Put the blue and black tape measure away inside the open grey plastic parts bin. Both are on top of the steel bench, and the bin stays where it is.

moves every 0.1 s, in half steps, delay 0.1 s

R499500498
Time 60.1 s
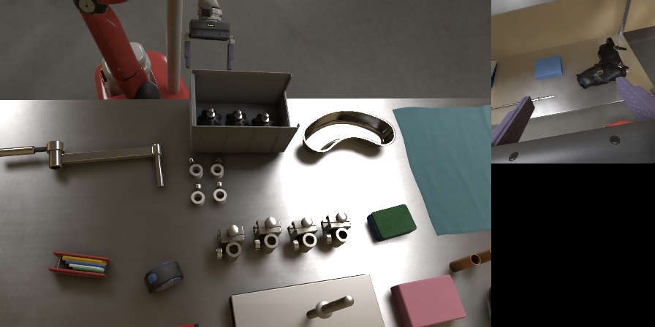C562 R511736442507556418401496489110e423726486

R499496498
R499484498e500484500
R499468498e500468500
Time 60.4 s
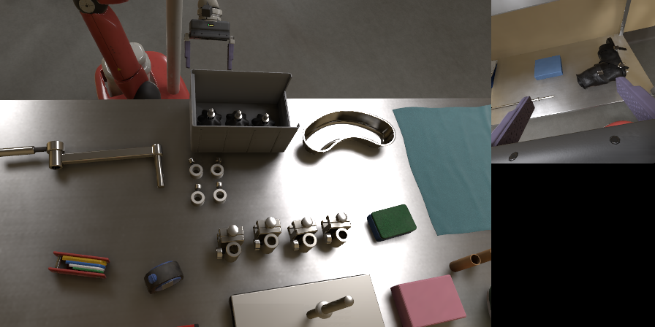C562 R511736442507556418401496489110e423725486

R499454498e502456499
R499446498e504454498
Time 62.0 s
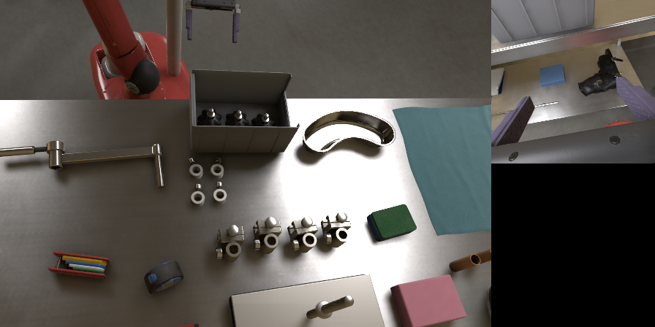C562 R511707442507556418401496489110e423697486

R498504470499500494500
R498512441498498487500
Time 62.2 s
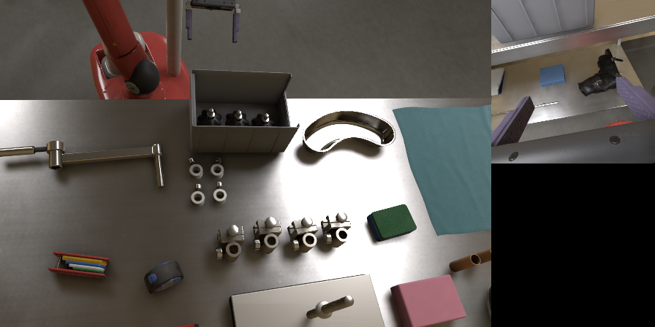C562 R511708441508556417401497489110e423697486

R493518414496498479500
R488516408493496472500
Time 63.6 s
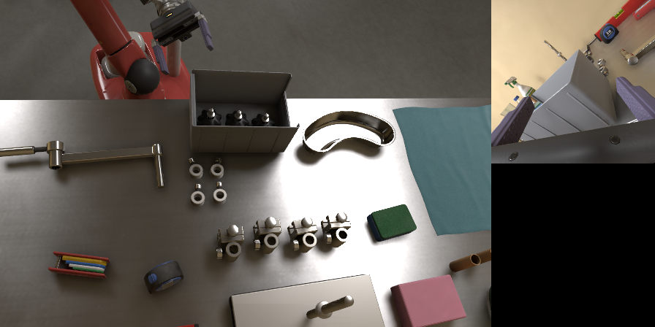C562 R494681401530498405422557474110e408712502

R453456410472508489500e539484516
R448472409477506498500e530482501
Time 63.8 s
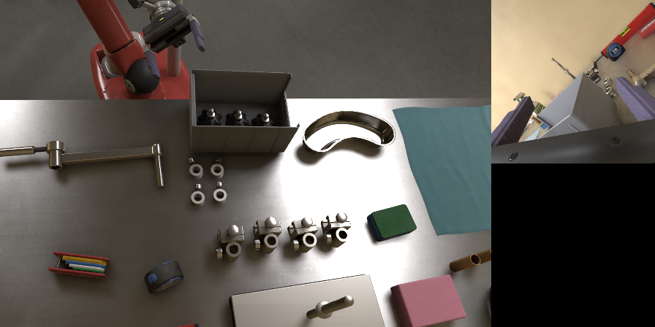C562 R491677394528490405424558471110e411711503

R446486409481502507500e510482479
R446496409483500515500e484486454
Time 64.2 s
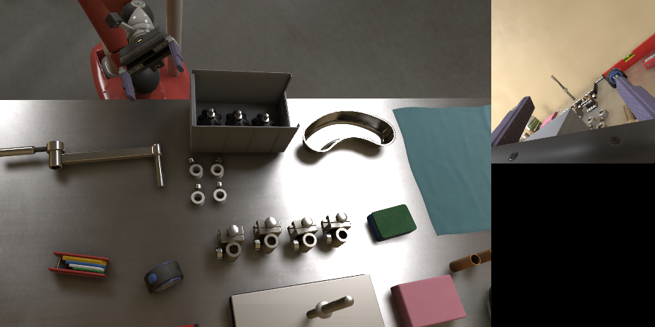C562 R479675374529479407419546464110e411707496

R476514411495494536500
R483516417501494538500
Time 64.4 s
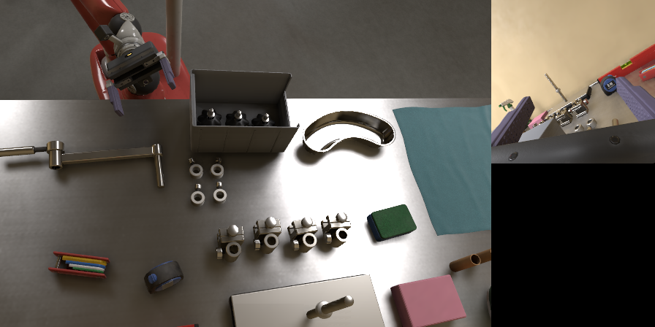C562 R477676364534481408414535462110e410705490

R491514419505496538500
R498514423511498535500
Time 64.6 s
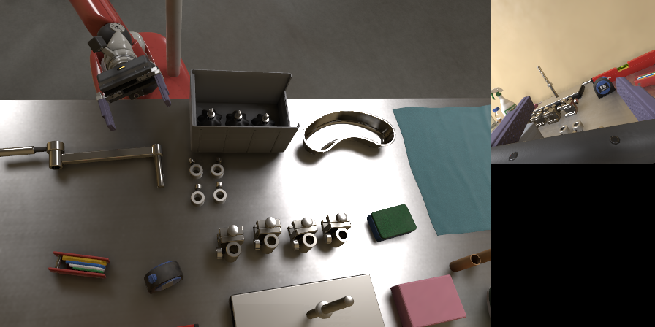C562 R475678356537488408411523461110e415701486

R505512428513500531500
R507512434518502527500
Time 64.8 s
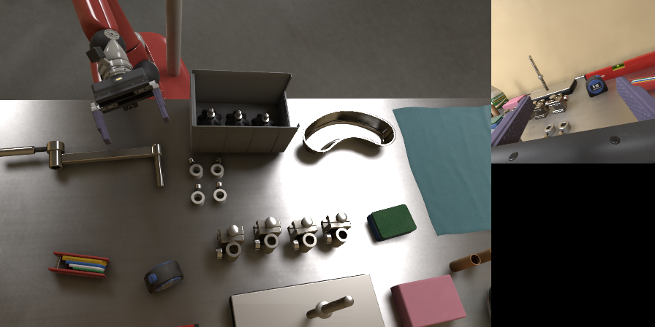C562 R476679349538496408409515461110e426695484

R512516434520500523500
R514522428524500522500
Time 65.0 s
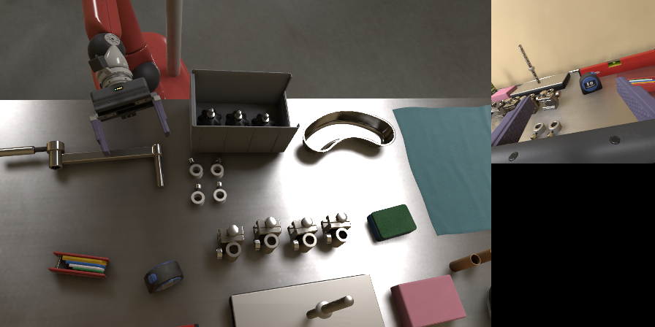C562 R477681342538506408408510463110e440690481

R517526422527498522500
R519530417529498522500
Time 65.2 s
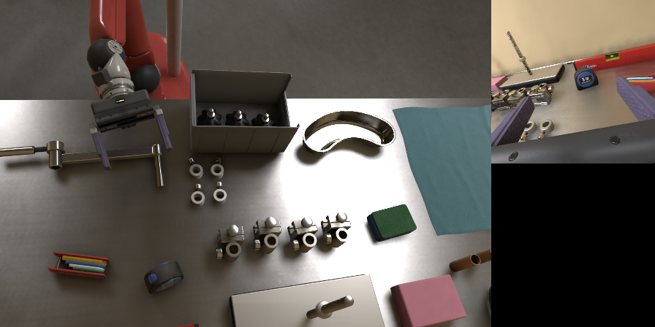C562 R478683336538515409407507463110e445689477

R521532416530496521500
R523532415531496518500
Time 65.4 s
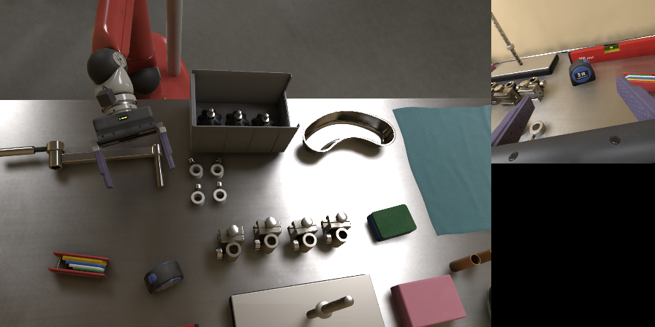C562 R481687325537531412408503462110e455687462

R524530417529496517500
R521528420525496514500
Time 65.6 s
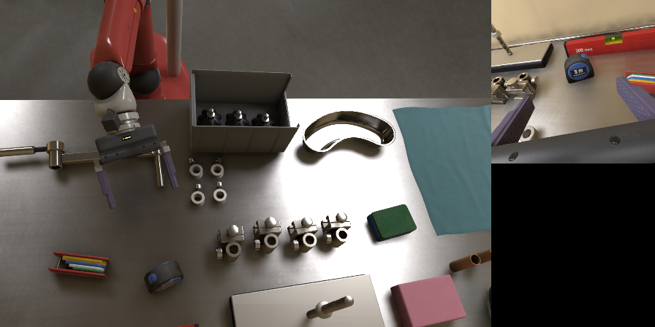C562 R483690316536542417408501461110e460688449

R518524429521494512500
R515520435519494511500
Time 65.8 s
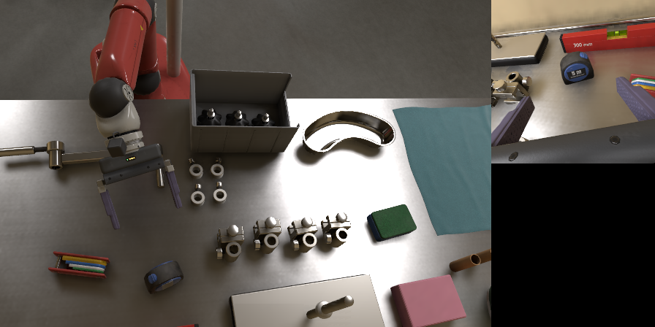C562 R485693309535551422409500459110e464690438

R511516450514494506500
R506514463509496505500
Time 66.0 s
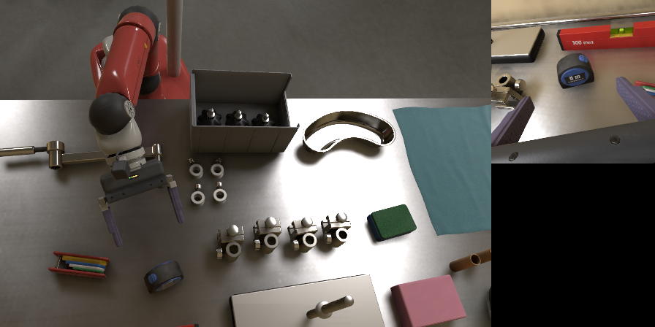C562 R487695304535556425409500458110e466692432

R503508483
hold
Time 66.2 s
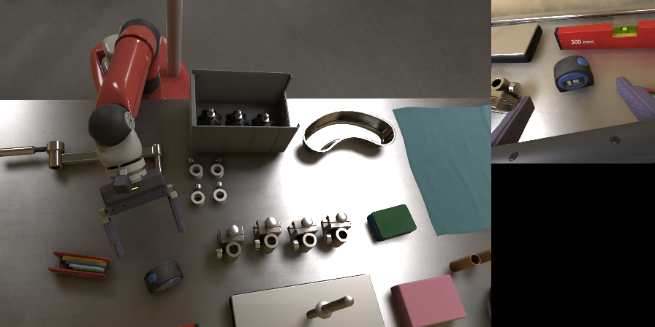C562 R487696301536558427410500456110e467695425

R499498503500500500500
hold
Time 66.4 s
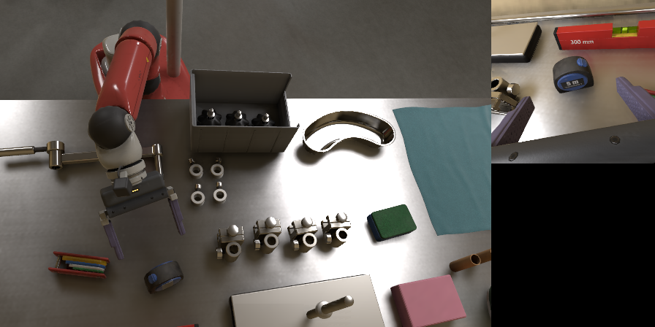C562 R487696301536558427410500456110e467695424

R500498500
hold
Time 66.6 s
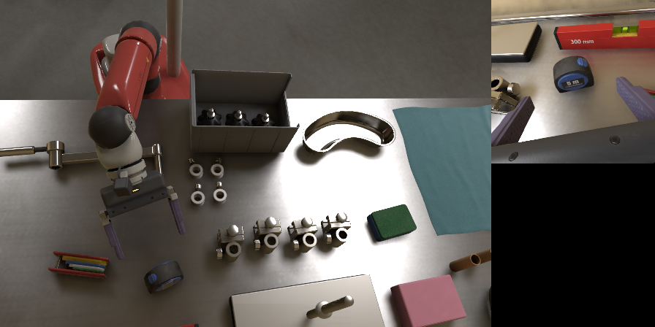C562 R487696300535558427410500456110e467695424

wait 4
R497496504
hold
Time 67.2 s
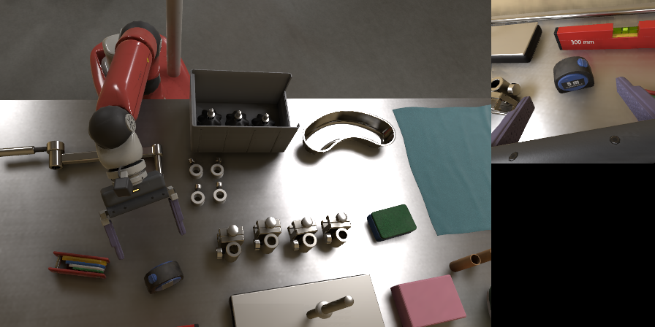C562 R487696300535558427410500456110e467696424

hold
hold
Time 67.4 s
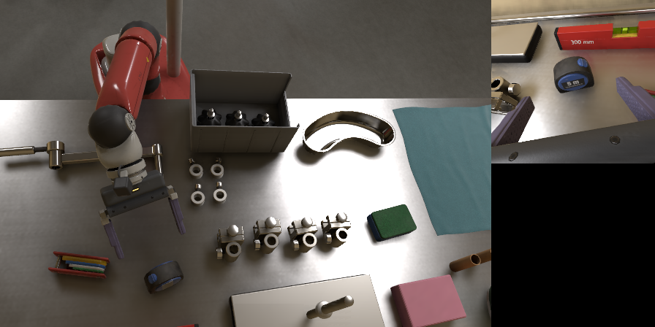C562 R487696301535558427410500456110e467695424

R509512487500498500500
R517526471503498501500
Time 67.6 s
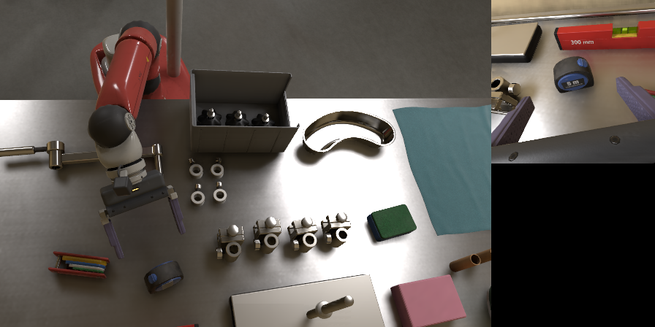C562 R487696301535558427410500456110e467696423

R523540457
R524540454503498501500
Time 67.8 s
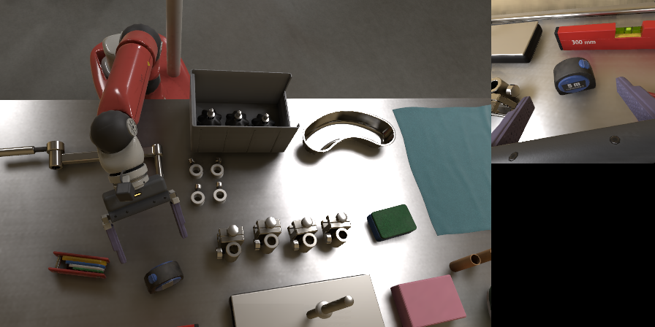C562 R489698298536559428410500456110e468697421

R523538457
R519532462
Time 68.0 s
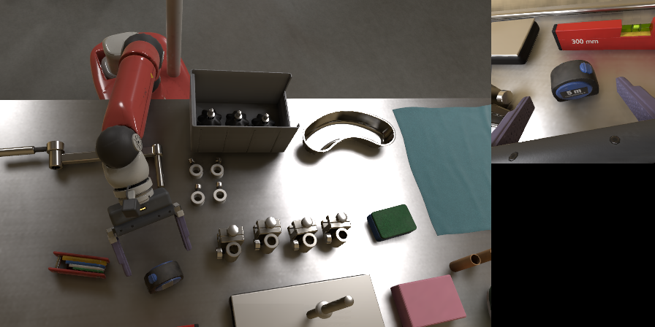C562 R492703293536560428411500455110e469700416

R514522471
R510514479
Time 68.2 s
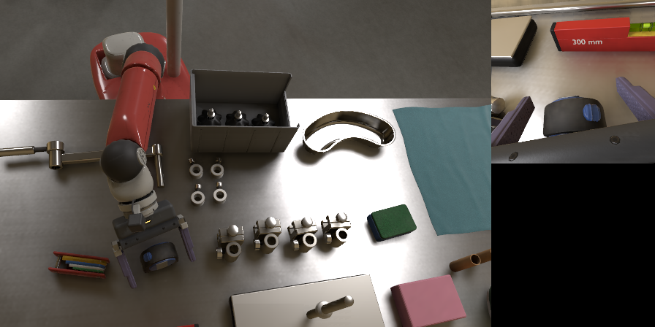C562 R494707288536560429411500455110e471703411

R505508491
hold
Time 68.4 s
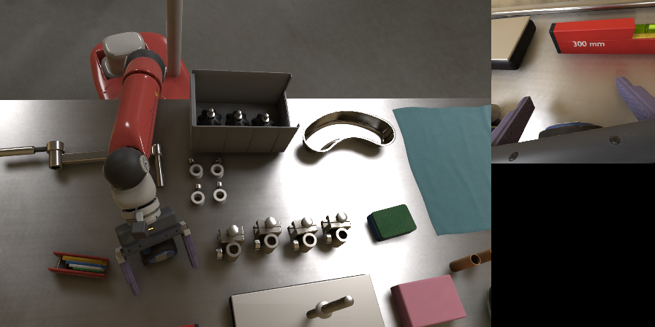C562 R495708287536560429411500455110e471704410

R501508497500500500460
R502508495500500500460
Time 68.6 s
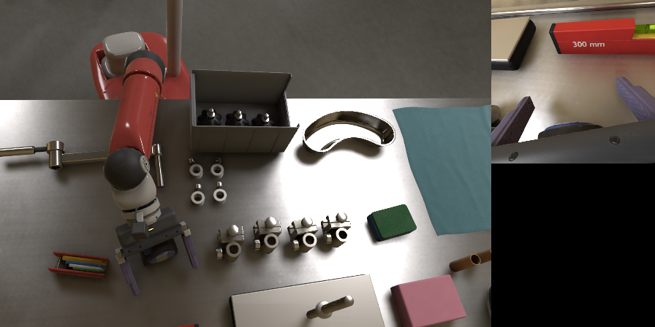C562 R495708287536560429411500455108e471704409

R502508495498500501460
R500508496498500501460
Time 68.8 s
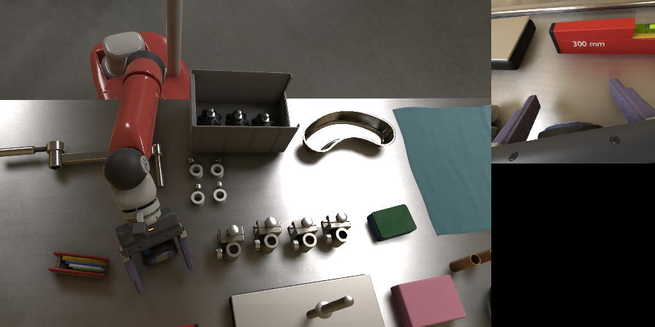C562 R495708287536560429411500455086e471704409

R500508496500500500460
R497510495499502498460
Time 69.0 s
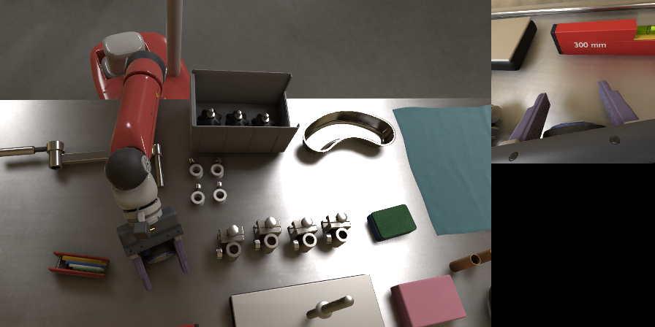C562 R496707287536560429411500455060e471704409

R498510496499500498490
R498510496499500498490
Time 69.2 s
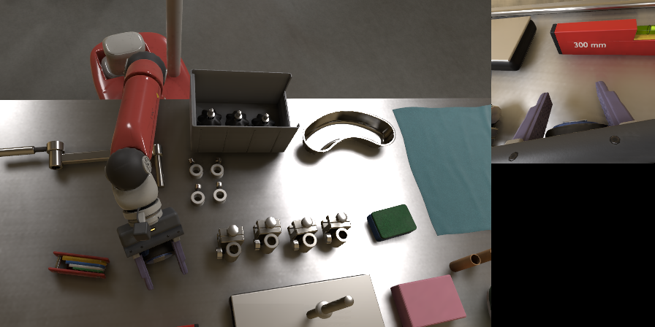C562 R496707286536560428411500455060e471705409

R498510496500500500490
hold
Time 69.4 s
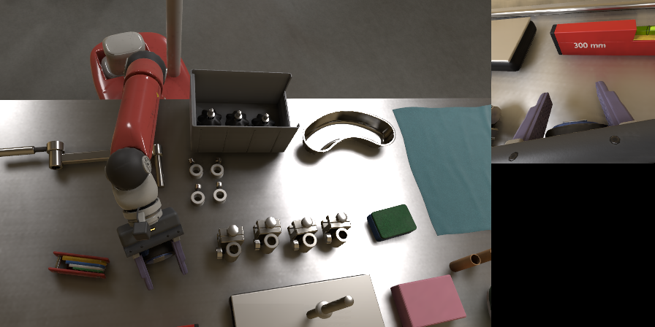C562 R496707286536560428411500455059e471704409

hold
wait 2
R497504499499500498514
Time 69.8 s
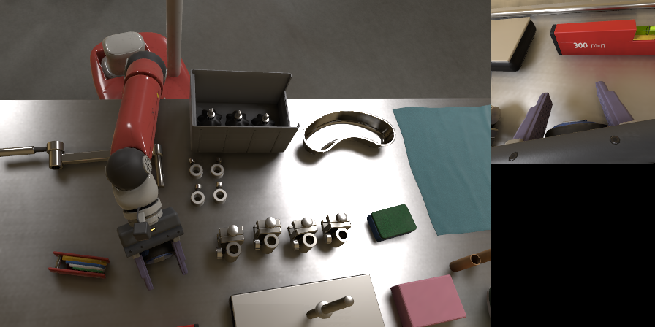C562 R496707286536560428411500455059e471705409

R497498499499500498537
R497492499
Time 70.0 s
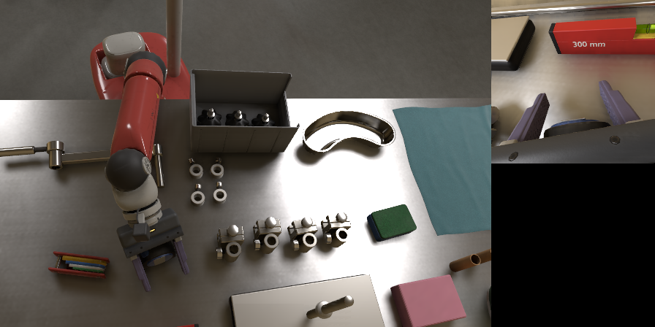C562 R495708286536560429411500455075e471705409

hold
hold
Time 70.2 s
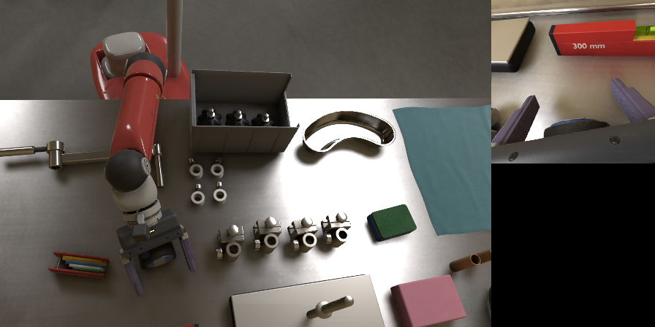C562 R495707286536560428411500455096e471705409

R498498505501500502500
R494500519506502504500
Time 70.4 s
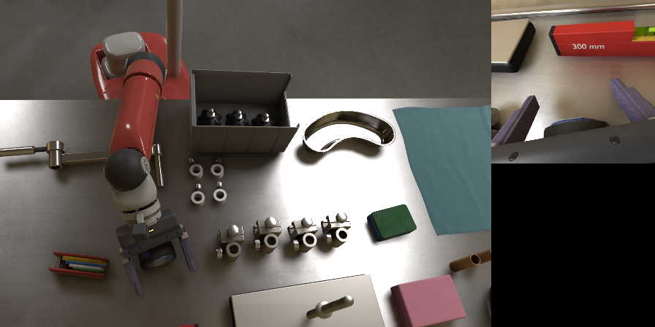C562 R495707286536560428411500455096e471704409

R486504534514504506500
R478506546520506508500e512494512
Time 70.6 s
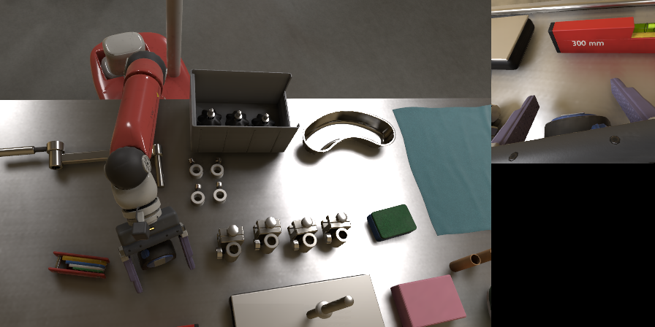C562 R494708289534564431410500457096e471704410

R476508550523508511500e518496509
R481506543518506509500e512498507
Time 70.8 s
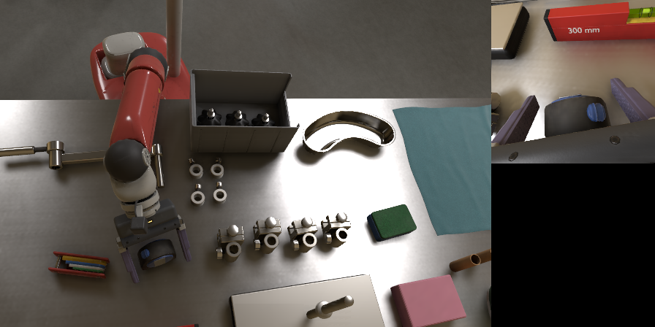C562 R492708293531568434409500458096e472703411

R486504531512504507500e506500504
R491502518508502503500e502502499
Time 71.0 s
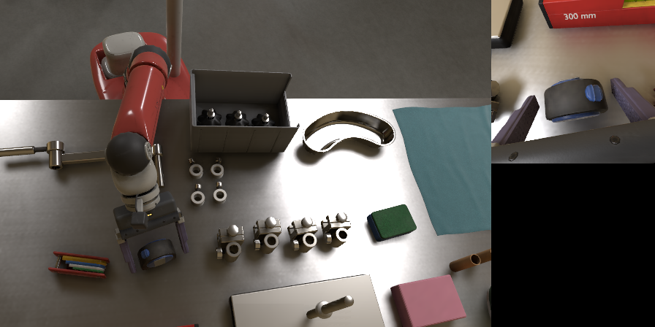C562 R490709297527574438408500460096e474702413

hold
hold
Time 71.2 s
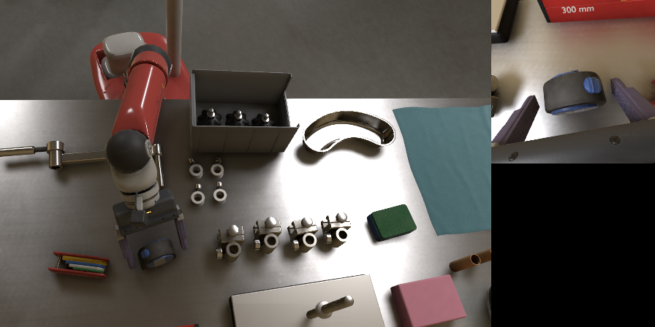C562 R490709298526575439408500461096e474702413

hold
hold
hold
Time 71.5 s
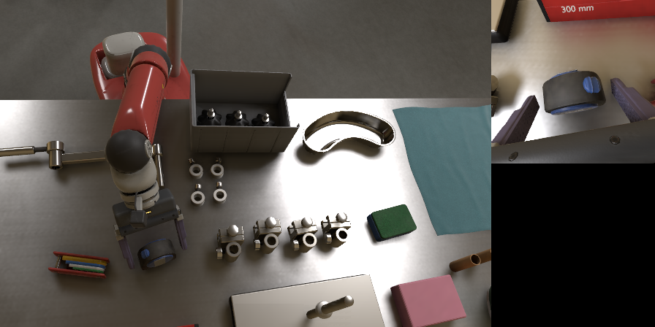C562 R490709298526575439408500461096e474702413

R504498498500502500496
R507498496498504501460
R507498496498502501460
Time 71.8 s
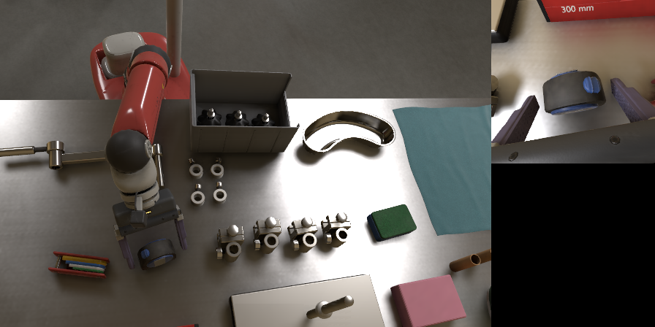C562 R490709298526575439408500461092e474703412

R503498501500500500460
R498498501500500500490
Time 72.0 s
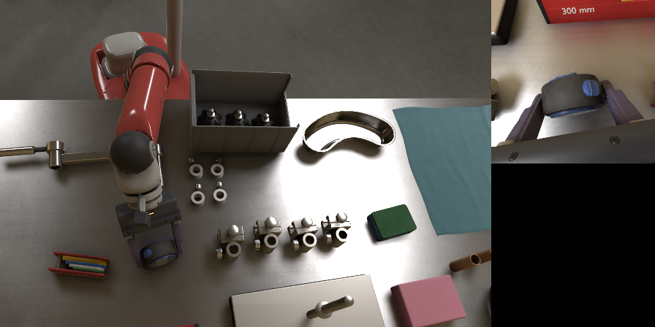C562 R491709297525575438407499462072e475703412

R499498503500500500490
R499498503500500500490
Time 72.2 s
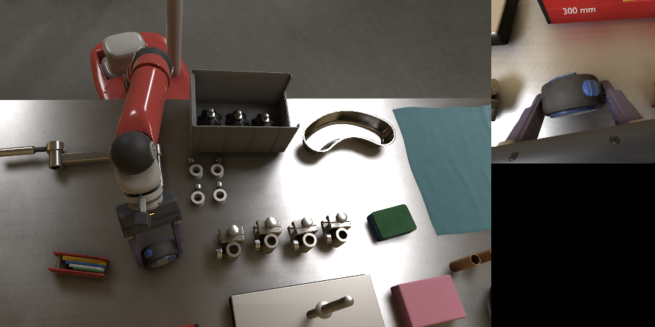C562 R491709297525575439407500462071e475703412

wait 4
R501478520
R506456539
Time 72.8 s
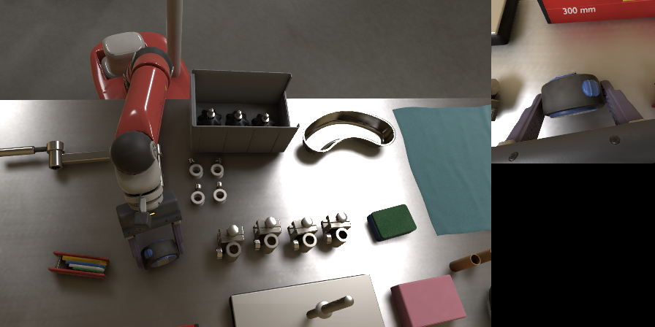C562 R491709297525575439407500462071e475703412

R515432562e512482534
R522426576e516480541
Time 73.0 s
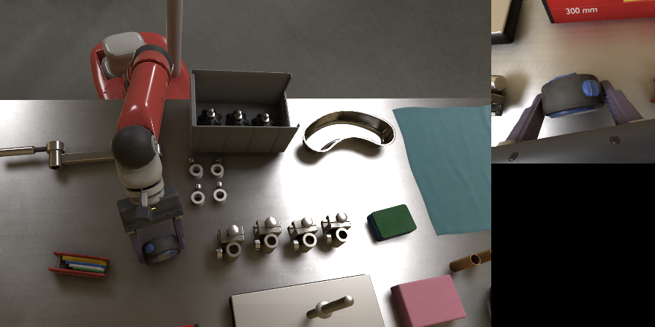C562 R492706301525575439408500462071e475702414

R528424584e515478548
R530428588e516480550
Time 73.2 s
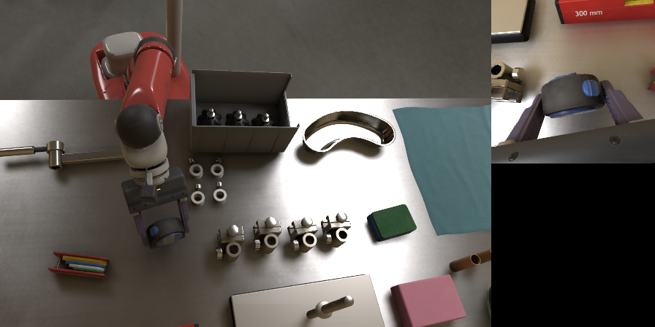C562 R494698308525575439408500462071e476699419

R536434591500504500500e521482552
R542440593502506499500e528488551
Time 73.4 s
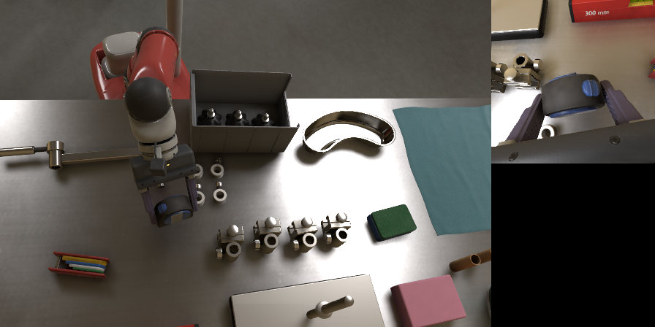C562 R498689319525575438407499462071e479696427

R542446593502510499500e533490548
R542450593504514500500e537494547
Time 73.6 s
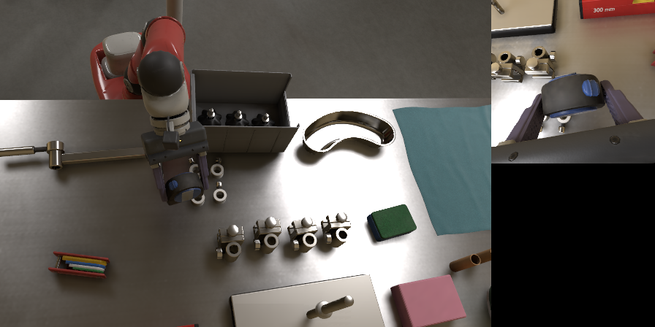C562 R503683329523575438406500465071e482695433

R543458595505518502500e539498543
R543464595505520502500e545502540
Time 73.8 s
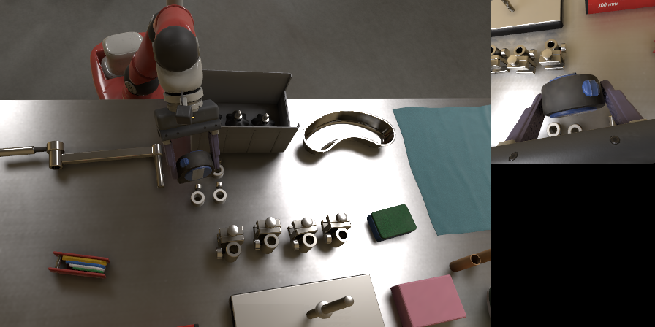C562 R506680336521576438405500469071e484694435

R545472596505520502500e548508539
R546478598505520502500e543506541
